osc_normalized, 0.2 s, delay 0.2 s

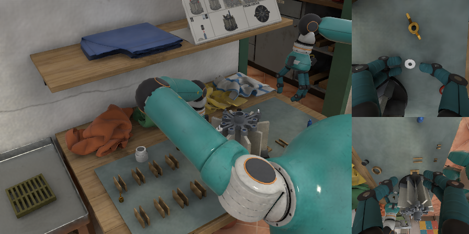R 428 -252 193, 0 26 -97, -100 0 0, 53, tips 0 -36 145, 12 35 146, -12 35 146. L 554 49 13, 0 0 -100, 93 -38 0, 32, tips 0 26 130, 12 -24 131, -12 -24 131. Base. Camera -257 574 753, 74 -41 -53, -51 -86 -6

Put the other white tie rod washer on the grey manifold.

[0.000, 0.000, 0.000, 0.000, 0.000, 0.000, 0.15, 0.000, 0.000, 0.000, 0.000, 0.000, 0.000, 0.000, 0.000, 0.000, 0.000, 0.000, 0.000, 0.000, 0.000, 0.000, 0.64, 0.000, -0.032, 0.000, 0.000, 0.029, -0.001, 0.000, 0.029, -0.001, 0.000, 0.000, 0.000]
